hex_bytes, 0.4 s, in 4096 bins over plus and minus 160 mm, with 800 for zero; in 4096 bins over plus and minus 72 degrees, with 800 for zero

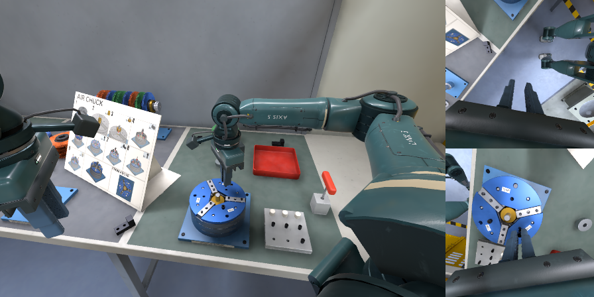R 9 398 426, 0 100 0, -38 0 92, 8. L -248 257 188, 0 100 0, 37 0 -93, 22. Base. Head -37 34. Camera 517, 0 57 82, 100 0 0

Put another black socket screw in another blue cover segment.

7F28028577F27FB800FEE800800800800800800CD0800800800800800
